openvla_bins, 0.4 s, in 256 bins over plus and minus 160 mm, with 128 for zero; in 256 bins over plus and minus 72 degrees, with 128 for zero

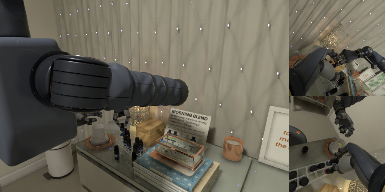R -119 149 949, -1 94 33, -100 -4 9, 13, tips 15 31 124, 24 57 126, 7 60 126, -10 43 56, -22 42 51. L -237 106 894, 99 9 -14, -16 28 -95, 50, tips 15 -14 124, 24 -79 126, 7 -79 126, -10 -40 66, -21 -39 59. Base. Camera 545, -1 -96 -28

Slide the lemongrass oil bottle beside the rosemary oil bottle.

128 141 131 129 128 128 1 128 128 128 128 128 128 128 128 128 128 128 128 128 128 128 128 128 128 128 128 128 133 128 128 128 128 128 128 128 128 128 128 128 128 128 128 128 128 128 128
